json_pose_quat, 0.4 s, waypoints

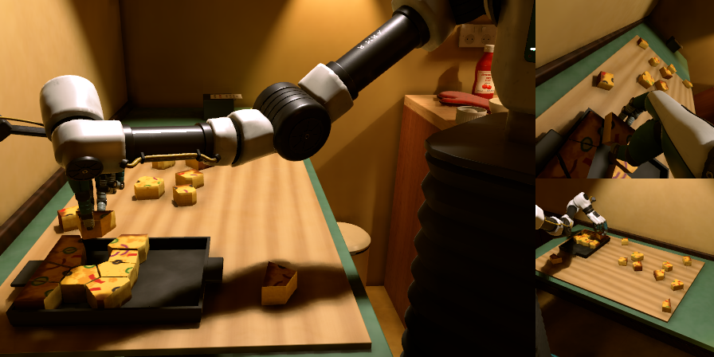R 484 -519 97, 0 0 -100, -58 -82 0, 37, tips 15 19 125, 24 72 126, 6 71 126, -10 43 56, -22 42 51. Base. Camera 778 206 439, -64 -68 -36, -73 68 1
{"arm": {"position": [0.484, -0.519, 0.097], "rotation": [0.001, 0.953, -0.303, 0.000], "gripper": 0.037, "thumb": [0.015, 0.019, 0.125], "index": [0.024, 0.072, 0.126], "middle": [0.006, 0.071, 0.126], "ring": [-0.010, 0.043, 0.056], "little": [-0.022, 0.042, 0.051]}, "base": [0.000, 0.000, 0.000]}

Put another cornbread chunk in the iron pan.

{"arm": {"position": [0.485, -0.520, 0.096], "rotation": [0.000, 0.953, -0.303, -0.001], "gripper": 0.023, "thumb": [0.016, 0.029, 0.123], "index": [0.023, 0.067, 0.125], "middle": [0.006, 0.068, 0.125], "little": [-0.021, 0.041, 0.051]}}
